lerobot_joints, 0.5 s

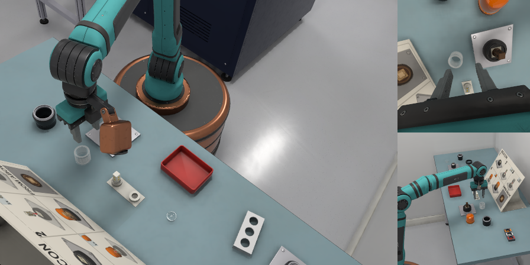R joints -33 9 87 0 84 -68, 639 371 105, 0 0 -100, -98 -18 0, 48. Camera 876 900 854, -49 -38 -78, -74 65 15
{"j1.pos": -32.8, "j2.pos": 8.5, "j3.pos": 87.2, "j4.pos": -0.1, "j5.pos": 84.0, "j6.pos": -67.9, "grip.pos": 43}

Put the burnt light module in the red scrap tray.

{"j1.pos": -35.5, "j2.pos": 1.3, "j3.pos": 96.4, "j4.pos": -0.1, "j5.pos": 82.0, "j6.pos": -65.1, "grip.pos": 35}
